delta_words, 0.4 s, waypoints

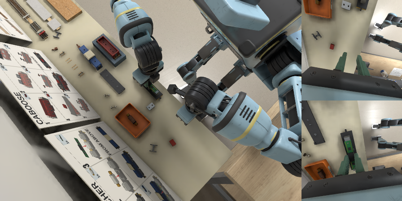R -4 837 379, 0 100 -1, 74 1 67, 17. L 142 780 222, 1 100 -1, 73 0 68, 31. Camera 888, 1 94 34, 100 -1 0

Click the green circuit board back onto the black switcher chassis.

R down 1 open 14 L right 0
